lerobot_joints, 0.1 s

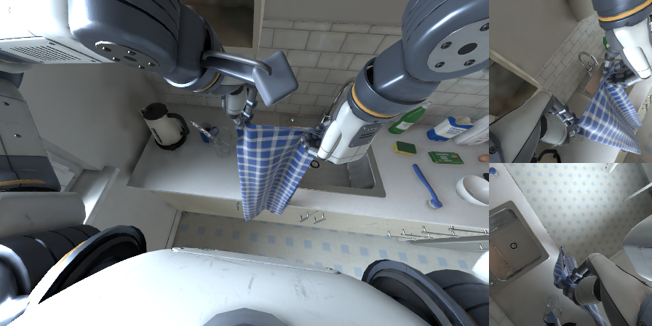R joints 124 51 -94 134 113 -88 -118, 335 -123 1442, 67 23 -70, -66 -25 -71, 0, tips 14 39 125, 22 49 125, 3 48 126, -13 47 122, -27 49 109. L joints 109 42 -72 137 85 -88 71, 329 37 1469, 3 -1 -100, -90 44 -3, 0, tips 17 -36 124, 23 -50 126, 4 -47 125, -13 -47 122, -28 -49 109. Torso joints 934. Head 7 61. Camera 105 8 1707, 47 6 -88, 12 -99 0
{"right_j1.pos": 123.8, "right_j2.pos": 51.2, "right_j3.pos": -94.4, "right_j4.pos": 133.6, "right_j5.pos": 112.7, "right_j6.pos": -88.4, "right_j7.pos": -118.1, "right_grip.pos": 0, "right_thumb_x.pos": 14.1, "right_thumb_y.pos": 39.1, "right_thumb_z.pos": 124.8, "right_index_x.pos": 22.3, "right_index_y.pos": 49.4, "right_index_z.pos": 125.4, "right_middle_x.pos": 3.2, "right_middle_y.pos": 47.8, "right_middle_z.pos": 125.8, "right_ring_x.pos": -12.6, "right_ring_y.pos": 47.2, "right_ring_z.pos": 121.8, "right_little_x.pos": -27.3, "right_little_y.pos": 48.7, "right_little_z.pos": 108.8, "left_j1.pos": 108.5, "left_j2.pos": 42.1, "left_j3.pos": -72.3, "left_j4.pos": 136.7, "left_j5.pos": 84.6, "left_j6.pos": -87.6, "left_j7.pos": 71.1, "left_grip.pos": 0, "left_thumb_x.pos": 17.5, "left_thumb_y.pos": -36.3, "left_thumb_z.pos": 124.4, "left_index_x.pos": 22.9, "left_index_y.pos": -49.7, "left_index_z.pos": 125.5, "left_middle_x.pos": 4.4, "left_middle_y.pos": -46.6, "left_middle_z.pos": 125.4, "left_ring_x.pos": -13.0, "left_ring_y.pos": -46.8, "left_ring_z.pos": 122.0, "left_little_x.pos": -27.8, "left_little_y.pos": -48.8, "left_little_z.pos": 108.7, "t1.pos": 933.7, "pan.pos": 6.8, "tilt.pos": 61.5}

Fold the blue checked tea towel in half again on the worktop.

{"right_j1.pos": 119.8, "right_j2.pos": 51.0, "right_j3.pos": -97.1, "right_j4.pos": 130.7, "right_j5.pos": 105.8, "right_j6.pos": -85.8, "right_j7.pos": -121.1, "right_grip.pos": 0, "right_thumb_x.pos": 18.3, "right_thumb_y.pos": 67.2, "right_thumb_z.pos": 112.0, "right_index_x.pos": 19.3, "right_index_y.pos": 33.6, "right_index_z.pos": 118.4, "right_middle_x.pos": 4.7, "right_middle_y.pos": 40.1, "right_middle_z.pos": 122.0, "right_ring_x.pos": -12.6, "right_ring_y.pos": 47.2, "right_ring_z.pos": 121.8, "right_little_x.pos": -27.1, "right_little_y.pos": 48.6, "right_little_z.pos": 108.7, "left_j1.pos": 104.9, "left_j2.pos": 43.9, "left_j3.pos": -76.9, "left_j4.pos": 137.6, "left_j5.pos": 73.2, "left_j6.pos": -83.9, "left_j7.pos": 72.2, "left_grip.pos": 0, "left_thumb_x.pos": 17.8, "left_thumb_y.pos": -60.2, "left_thumb_z.pos": 114.5, "left_index_x.pos": 19.5, "left_index_y.pos": -35.6, "left_index_z.pos": 119.9, "left_middle_x.pos": 4.8, "left_middle_y.pos": -40.2, "left_middle_z.pos": 121.9, "left_ring_x.pos": -13.0, "left_ring_y.pos": -46.8, "left_ring_z.pos": 122.0, "left_little_x.pos": -27.7, "left_little_y.pos": -49.2, "left_little_z.pos": 109.2, "t1.pos": 933.4, "pan.pos": 6.8, "tilt.pos": 61.5}
